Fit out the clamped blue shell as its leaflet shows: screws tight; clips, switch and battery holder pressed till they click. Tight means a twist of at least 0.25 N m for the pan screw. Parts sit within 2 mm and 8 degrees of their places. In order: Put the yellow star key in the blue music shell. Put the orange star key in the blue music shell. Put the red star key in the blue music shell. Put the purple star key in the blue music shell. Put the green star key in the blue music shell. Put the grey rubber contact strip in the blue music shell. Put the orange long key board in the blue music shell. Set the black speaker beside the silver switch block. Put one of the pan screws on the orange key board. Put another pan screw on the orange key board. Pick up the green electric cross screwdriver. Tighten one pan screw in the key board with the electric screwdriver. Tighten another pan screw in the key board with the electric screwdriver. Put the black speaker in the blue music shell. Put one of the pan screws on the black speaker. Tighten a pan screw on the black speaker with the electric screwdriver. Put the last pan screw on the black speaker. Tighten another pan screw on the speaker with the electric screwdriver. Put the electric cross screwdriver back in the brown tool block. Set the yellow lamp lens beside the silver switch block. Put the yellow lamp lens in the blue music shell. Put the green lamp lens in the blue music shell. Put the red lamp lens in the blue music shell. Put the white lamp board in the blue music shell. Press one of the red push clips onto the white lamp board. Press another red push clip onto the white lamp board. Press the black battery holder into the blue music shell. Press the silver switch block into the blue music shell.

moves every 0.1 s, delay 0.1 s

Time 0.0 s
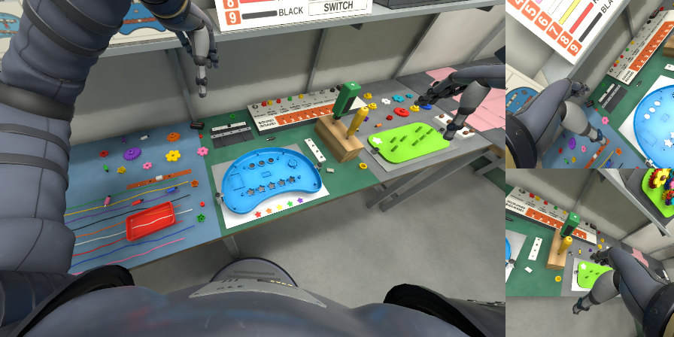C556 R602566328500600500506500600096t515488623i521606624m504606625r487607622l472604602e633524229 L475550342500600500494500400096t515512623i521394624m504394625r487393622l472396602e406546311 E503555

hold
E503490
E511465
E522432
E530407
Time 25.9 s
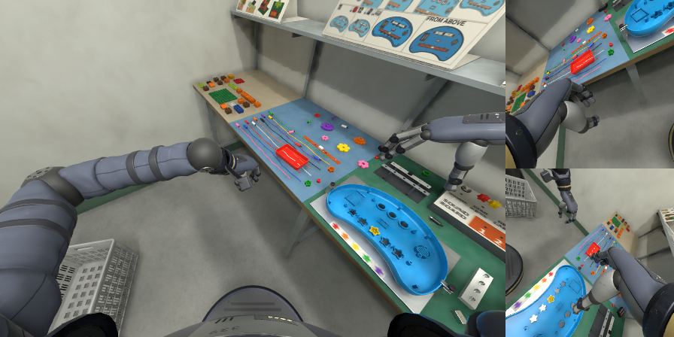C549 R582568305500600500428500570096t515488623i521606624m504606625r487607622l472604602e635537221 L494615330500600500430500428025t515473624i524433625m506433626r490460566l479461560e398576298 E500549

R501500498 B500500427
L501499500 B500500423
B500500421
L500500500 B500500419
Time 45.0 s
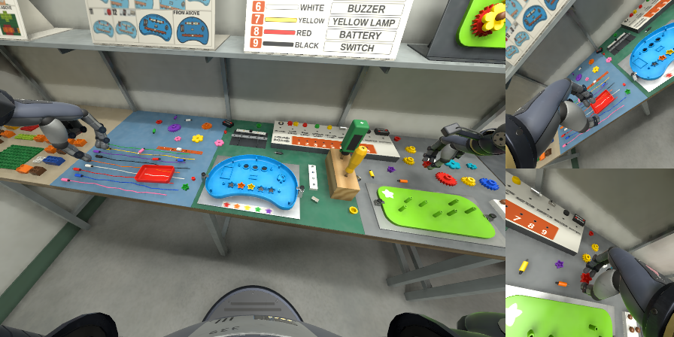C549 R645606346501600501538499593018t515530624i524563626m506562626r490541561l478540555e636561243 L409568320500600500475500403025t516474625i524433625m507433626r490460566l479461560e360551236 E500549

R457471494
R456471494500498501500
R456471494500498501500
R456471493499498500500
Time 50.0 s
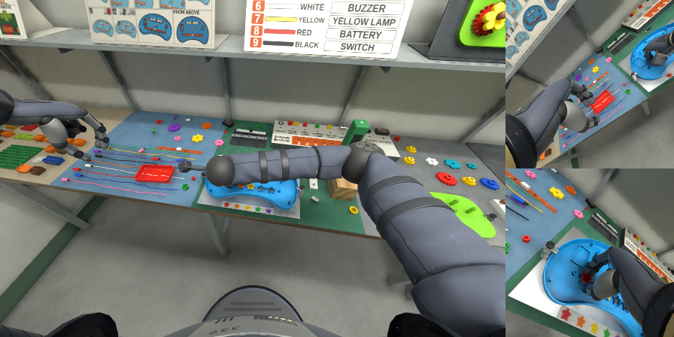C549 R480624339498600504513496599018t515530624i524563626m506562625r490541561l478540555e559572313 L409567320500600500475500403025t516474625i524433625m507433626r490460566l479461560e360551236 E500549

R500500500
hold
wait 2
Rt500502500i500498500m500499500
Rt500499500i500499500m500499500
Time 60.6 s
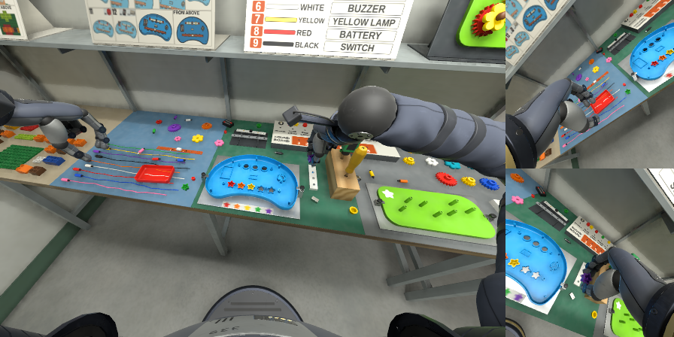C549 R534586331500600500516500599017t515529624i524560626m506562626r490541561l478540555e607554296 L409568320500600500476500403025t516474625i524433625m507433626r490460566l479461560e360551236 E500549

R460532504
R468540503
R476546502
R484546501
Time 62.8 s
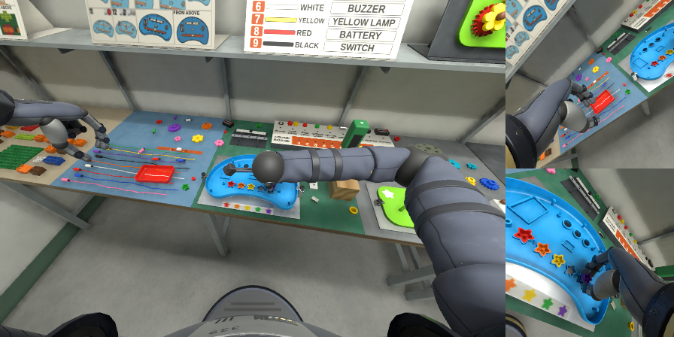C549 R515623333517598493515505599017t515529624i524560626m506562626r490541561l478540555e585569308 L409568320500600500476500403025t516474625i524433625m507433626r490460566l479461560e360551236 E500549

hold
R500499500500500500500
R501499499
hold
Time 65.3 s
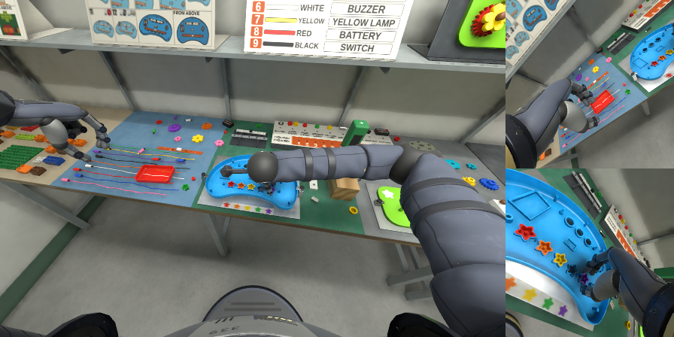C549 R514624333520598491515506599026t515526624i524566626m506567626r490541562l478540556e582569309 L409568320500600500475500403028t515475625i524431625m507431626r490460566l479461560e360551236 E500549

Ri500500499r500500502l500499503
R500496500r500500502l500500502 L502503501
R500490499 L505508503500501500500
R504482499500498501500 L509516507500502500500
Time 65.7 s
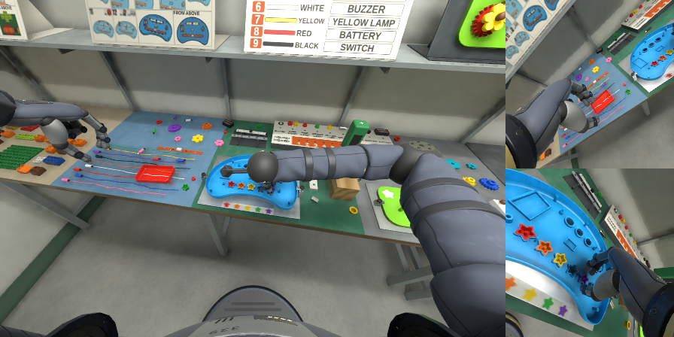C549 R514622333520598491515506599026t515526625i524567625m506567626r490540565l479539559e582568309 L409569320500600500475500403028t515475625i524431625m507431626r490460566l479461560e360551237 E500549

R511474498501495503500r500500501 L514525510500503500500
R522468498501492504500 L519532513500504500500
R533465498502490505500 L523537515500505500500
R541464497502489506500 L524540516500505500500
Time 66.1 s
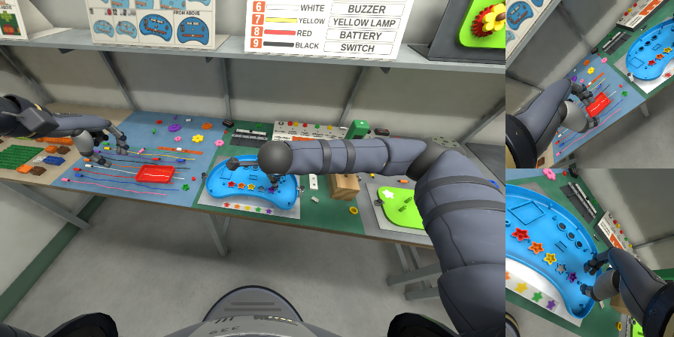C549 R521611333516598494506505600026t515526625i524567625m506567626r490540566l479539559e596561304 L416580325500600500471500404028t515475625i524431625m507431626r490460566l479461560e360553243 E500549

R545464496501489506500e560480459 L524542515500505500500
R546465495501489506500 L523542515501504500500
R547467495501489506500 L522542514501504500500
R548469494500489506500 L521542514501505500500e507513523
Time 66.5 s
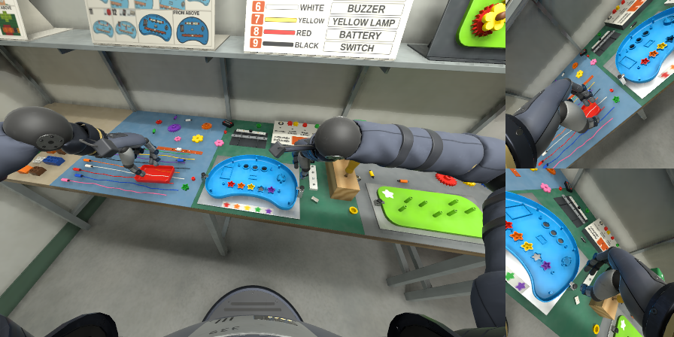C549 R537597331509600499491502600026t515526625i524567625m506567626r490540566l479539559e614555290 L425596331500600500465500407028t515475625i524431625m507431626r490460566l479461560e361558250 E500549

R548470493500490506500 L521542514500505500500
R548472491500492505500 L519539513500504500500
R548473490 L515537510501504500500
R548474489500499501500 L510532508501503500500
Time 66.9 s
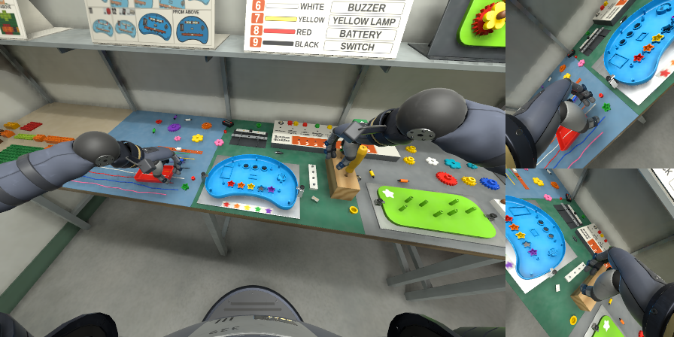C549 R560583328500600500476500597026t515526625i524567625m506567626r490540566l479539559e633552258 L434615337500600499457499410028t515475625i524431625m507431626r490460566l479461560e365565261 E500549

R548475488 L506524505500502500500
R545478488 L503516502500502500500
R539481489 L501509500
R530485491 L500505500
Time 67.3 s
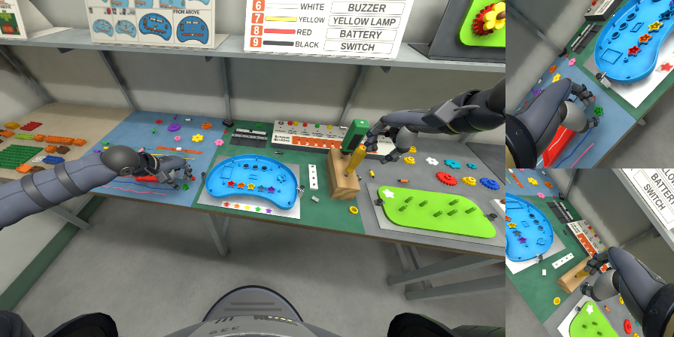C549 R579572323500600501476499597026t515526625i524567625m506567626r490540566l479539559e637551241 L437625339500600500454499411028t515475625i524431625m507431626r490460566l479461560e367569263 E500549

R521489494
R513493496
R508496498
R505498499 L500500500
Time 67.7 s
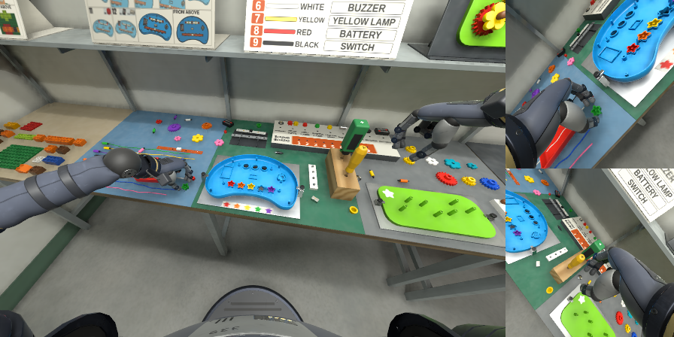C549 R588568320500600500476500597026t515526625i524567625m506567626r490540566l479539559e637551236 L437626339500600500454500411028t515475625i524431625m507431626r490460566l479461560e367569263 E500549

hold
hold
hold
L499501500500498500500
L499503500500497500500
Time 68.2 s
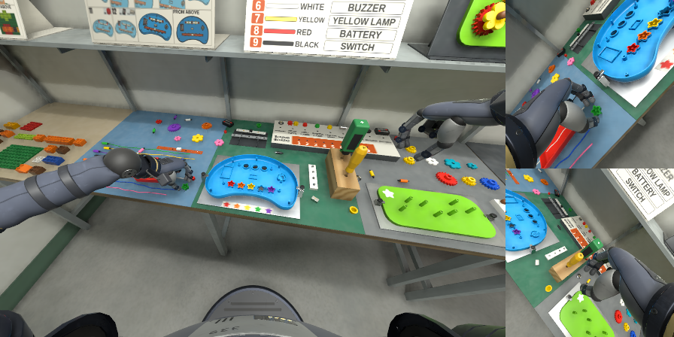C549 R589568320500600500476500597026t515526625i524567625m506567626r490540566l479539559e637551236 L437626339500600500454500411028t515475625i524431625m507431626r490460566l479461560e367569263 E500549

L500505500
L500506500500499500500
L500506500
L499506500
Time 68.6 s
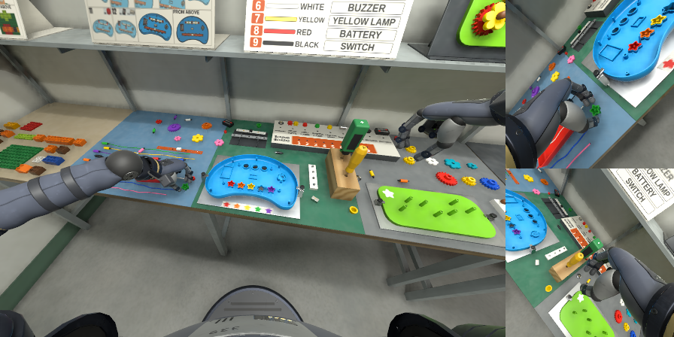C549 R589568320500600500476500597026t515526625i524567625m506567626r490540566l479539559e637551236 L437628339500600500457500410028t515475625i524431625m507431626r490460566l479461560e367570263 E500549

L500505499
L500503499
L500502500
hold
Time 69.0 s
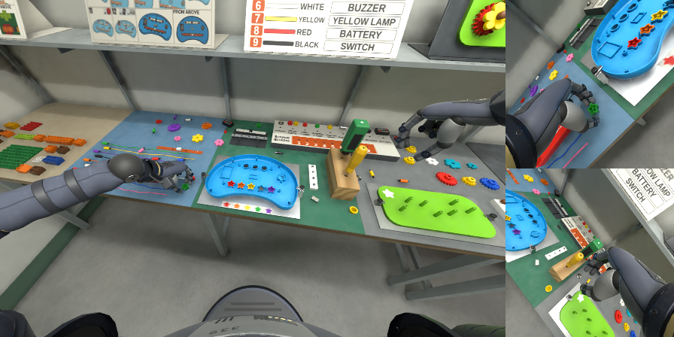C549 R589568320500600500476500597026t515526625i524567625m506567626r490540566l479539559e637551236 L436630339500600500457500410028t515475625i524431625m507431626r490460566l479461560e367570263 E500549

L500500500
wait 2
Lt500493500i500505500m500506500
hold
Li500505500m500506500
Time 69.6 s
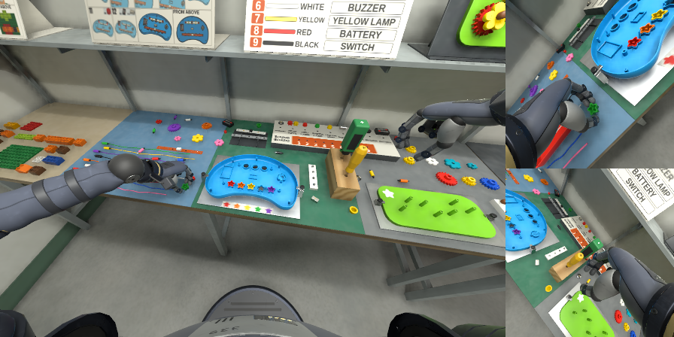C549 R589568320500600500476500597026t515526625i524567625m506567626r490540566l479539559e637551236 L436630339500600500457500410020t515470625i524435626m507435626r490460566l479461560e367570263 E500549

Lt500499500i500506500m500506500
L500496500t501495499i500502500m500502499
L500490500t501493498i499501499r500499498l500500498
L501481499500499500500r500500497
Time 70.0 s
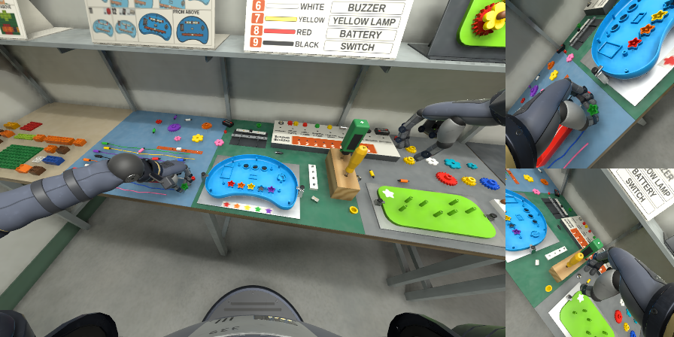C549 R589568320500600500476500597026t515526625i524567625m506567626r490540566l479539559e637551236 L436629339500600500457500410018t515471625i524437626m507438626r490460566l479461560e367570263 E500549

L503471498500497500500l501500497
L510467494500496500500t500495499i500504499m499503499r500500497
L520469486500496500500t500496499l500499498
L531479481500496500500m500504499
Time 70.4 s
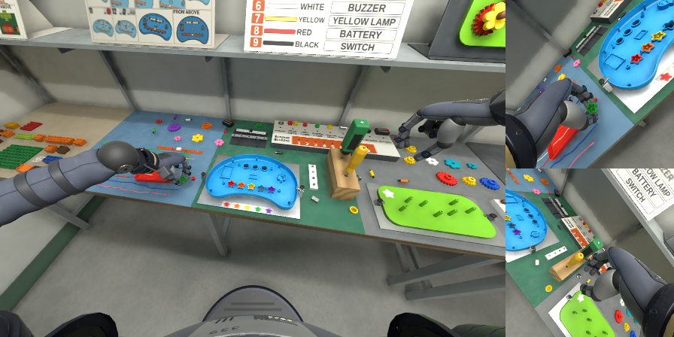C549 R589568320500600500476500597026t515526625i524567625m506567626r490540566l479539559e637551236 L439617337500600500461500408016t515468624i524436625m506437625r490460562l479461557e367568264 E500549

L540491482500495500500r500499499l500499499e513506525
L546500488500495500500
L549502495500495500500
L550502500499496500500
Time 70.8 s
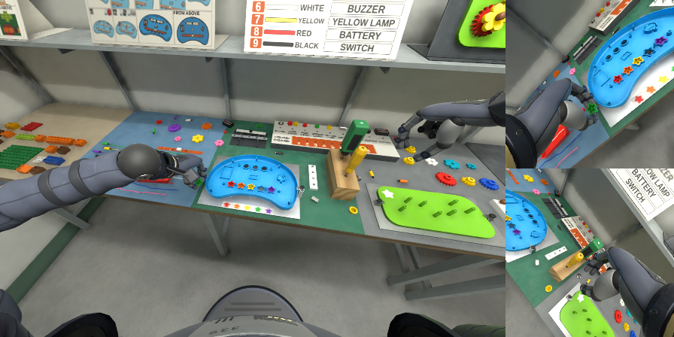C549 R589568320500600500476500597026t515526625i524567625m506567626r490540566l479539559e637551236 L460614331500600500468500405016t515468625i524437625m507438625r491459561l479460555e376573278 E500549

L549501503500496500500
L549501504500495500500
L548501504500495500500e547509537
L548501504500495500500e548506533
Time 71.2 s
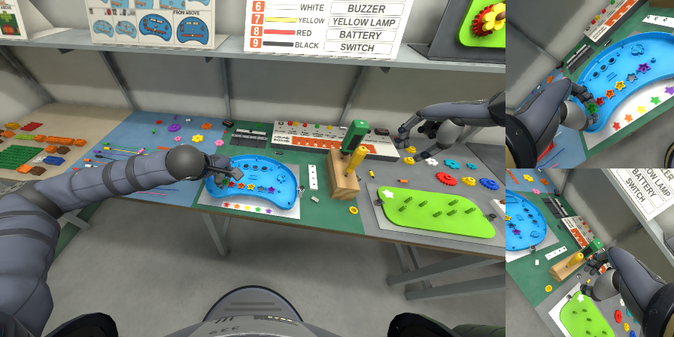C549 R589568320500600500476500597026t515526625i524567625m506567626r490540566l479539559e637551236 L478614332500600500474500403016t515468625i524437625m507438625r491459561l479460555e390578292 E500549

L548502505500496500500e549507528
L545505505500496500500e547508522
L540508504501496500500e542508516
L531511503501497500500e533506510
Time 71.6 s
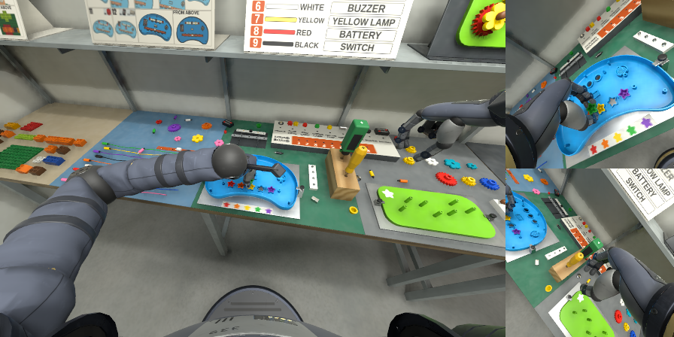C549 R589568320500600500476500597026t515526625i524567625m506567626r490540566l479539559e637551236 L500616334500600500481500402016t515468625i524437625m507438625r491459561l479460555e415582305 E500549

L519513502500498500500e520507504
L509511502
L503509500500499499500
L501505500
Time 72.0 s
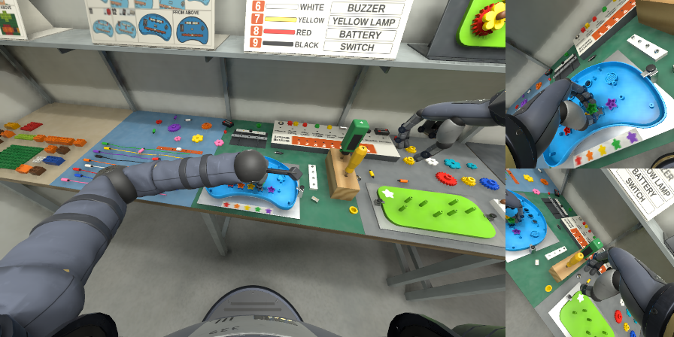C549 R589568320500600500476500597026t515526625i524567625m506567626r490540566l479539559e637551236 L505621335500600500484500401016t515468625i524437625m507438625r491459561l479460555e421584306 E500549

L500502500
L500500500501500500500
hold
hold
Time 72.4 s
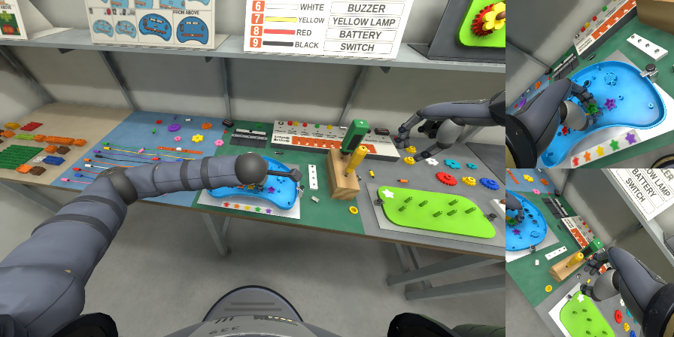C549 R589568320500600500476500597026t515526625i524567625m506567626r490540566l479539559e637551236 L505622335500600500484501401016t515468625i524437625m507438625r491459561l479460555e421585306 E500549

hold
L500501500496501501500
L501502500491502502500
L501503500490502502500
L500503500491502501500
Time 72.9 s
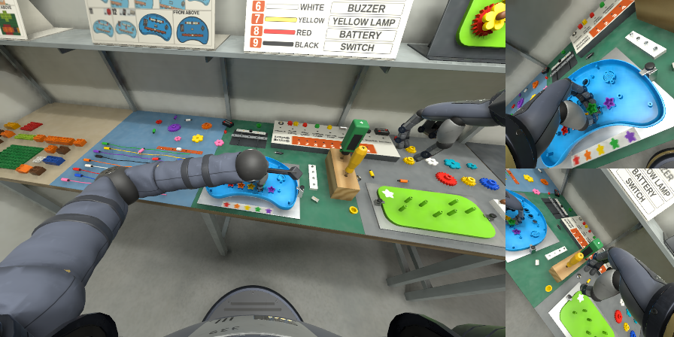C549 R589568320500600500476500597026t515526625i524567625m506567626r490540566l479539559e637551236 L506622335498600492482492402016t515468625i524437625m507438625r491459561l479460555e422584307 E500549

L500502500494501501500
hold
L500500500500500500500
hold
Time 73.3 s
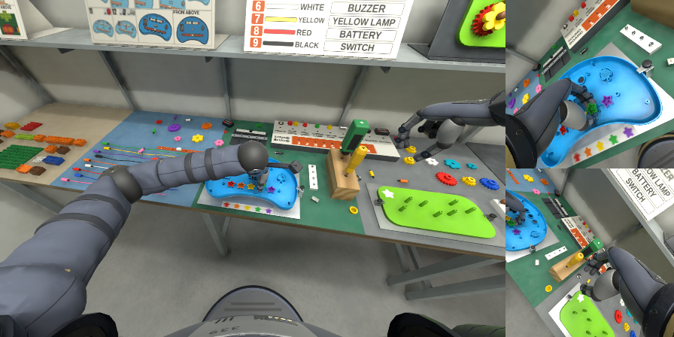C549 R589568320500600500476500597026t515526625i524567625m506567626r490540566l479539559e637551236 L506623334497599485481485403016t515468625i524437625m507438625r491459561l479460555e423584307 E500549

hold
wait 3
L499501499
hold
hold
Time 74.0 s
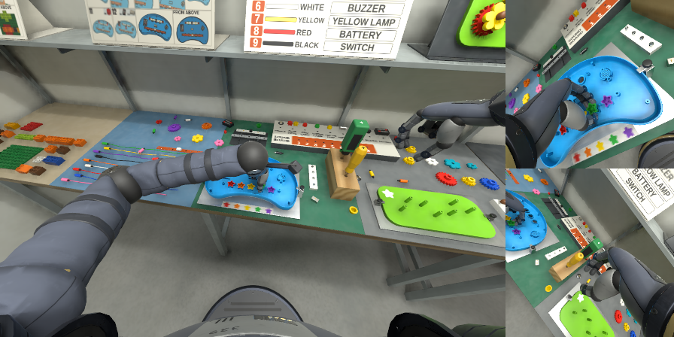C549 R589568320500600500476500597026t515526625i524567625m506567626r490540566l479539559e637551236 L505623334497599486481485403016t515468625i524437625m507438625r491459561l479460555e422584307 E500549

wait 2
L500500500
L500501500
hold
L500502500
hold
L500500500t499494499i499502500m500501500
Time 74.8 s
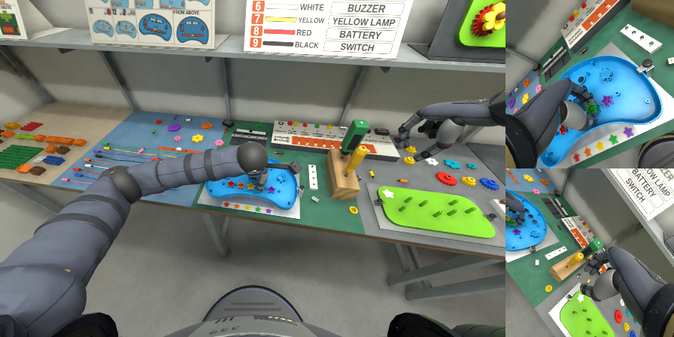C549 R589568320500600500476500597026t515526625i524567625m506567626r490540566l479539559e637551236 L506623334497599486481486403016t515469625i524437625m507438625r491459561l479460555e422585307 E500549

hold
hold
hold
hold
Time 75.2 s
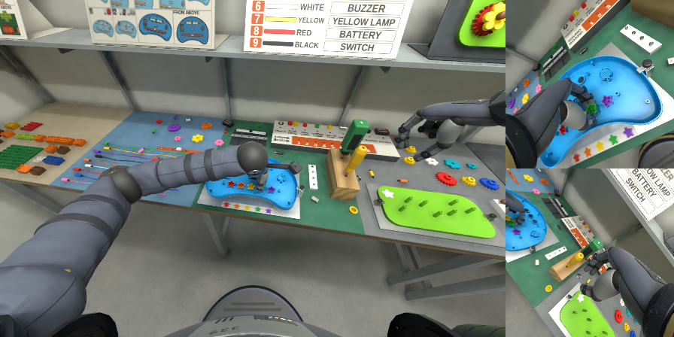C549 R589568320500600500476500597026t515526625i524567625m506567626r490540566l479539559e637551236 L506623334497599486481485403016t514468625i524437625m507438626r491459561l479460555e422584307 E500549

hold
Lt501496499i500501500m500502499
Lt501498500m500501500
Lt500501500i500499500m500499500
Lt500502500i500498500m500498500
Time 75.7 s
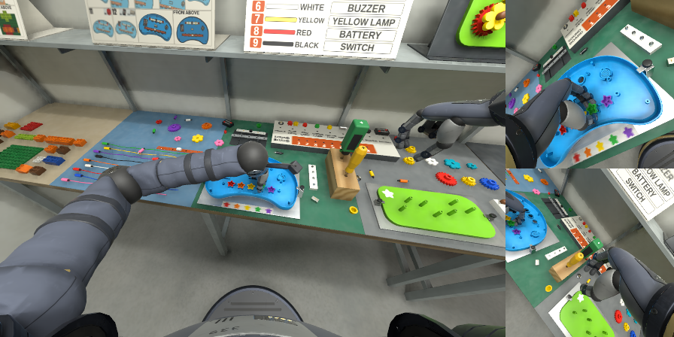C549 R589568320500600500476500597026t515526625i524567625m506567626r490540566l479539559e637551236 L506623334497599486481485403017t514469625i524437625m507438626r491459561l479460555e422584307 E500549

Lt500503500i500496500m500496500
Lt500504500i500495500m500495500
hold
Li500499500m500496501
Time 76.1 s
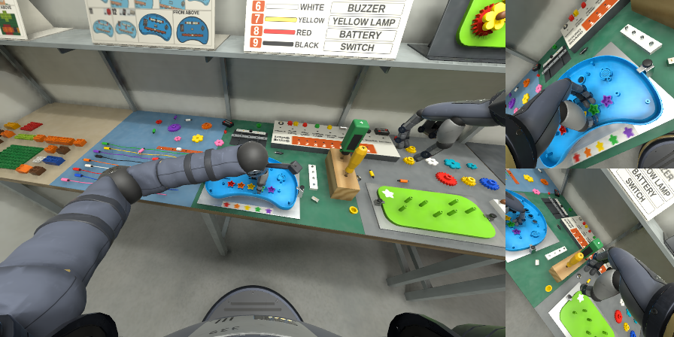C549 R589568320500600500476500597026t515526625i524567625m506567626r490540566l479539559e637551236 L506623334497599486481485403025t513473625i524433625m507434625r491459561l479460555e422584307 E500549

hold
Lm500500499r500500502l500500502
Lt501500499m500501499l500501503
L500497500r499500503
L500494499m500501500l500501502
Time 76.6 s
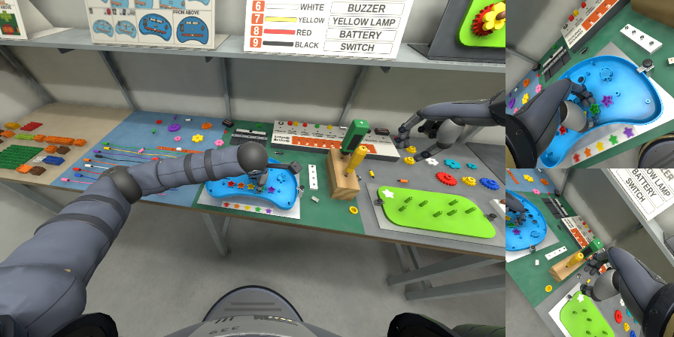C549 R589568320500600500476500597026t515526625i524567625m506567626r490540566l479539559e637551236 L506623334497599486481485403026t514474625i524433625m507432625r491459562l479460557e422585307 E500549

L500492499t501500500r500500502
L500492499r500500502l500500501
L500493500
L500495501r500501501
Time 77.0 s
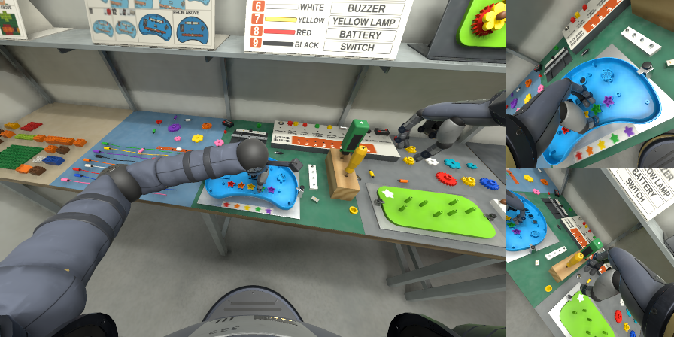C549 R589568320500600500476500597026t515526625i524567625m506567626r490540566l479539559e637551236 L506620334497599486481485403026t515474624i524433625m506433625r490459565l478461559e423583307 E500549

hold
hold
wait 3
L496498504501499500500
L491497510503499499500
